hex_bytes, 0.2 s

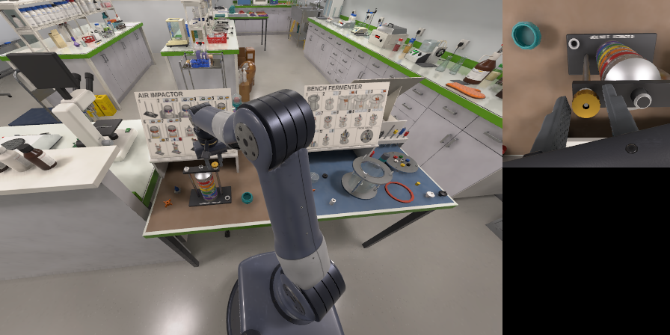R -148 509 458, 0 100 0, -93 0 -37, 37. Base. Head -6 49. Camera 751, 0 75 66, 100 0 0

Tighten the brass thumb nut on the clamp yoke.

7FD8008058028027F6D7B800800800800800
